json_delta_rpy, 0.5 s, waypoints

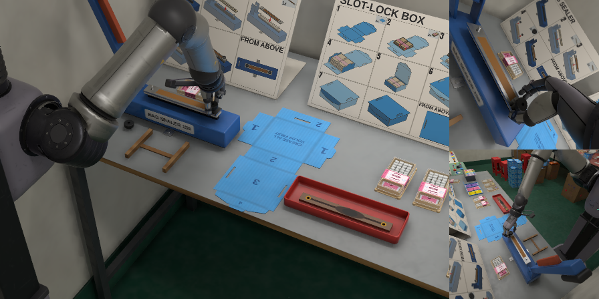R 541 -165 94, -2 0 -100, 95 31 -2, 35, tips 13 16 104, 20 63 106, 5 63 105, -8 34 55. Camera -685 -938 1239, 64 38 -67, 49 -87 -3

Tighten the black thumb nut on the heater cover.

{"arm": {"position": {"x": 2.3, "y": -4.8, "z": 1.9}, "rotation": {"roll": -0.2, "pitch": -0.9, "yaw": 64.0}, "grip": 0.44, "thumb": {"thumb_x": -0.1, "thumb_y": 0.1, "thumb_z": 0.0}, "index": {"index_x": 0.2, "index_y": 0.8, "index_z": 0.0}, "middle": {"middle_x": 0.0, "middle_y": -0.1, "middle_z": -0.1}, "ring": {"ring_x": 0.0, "ring_y": 0.0, "ring_z": 0.1}}}
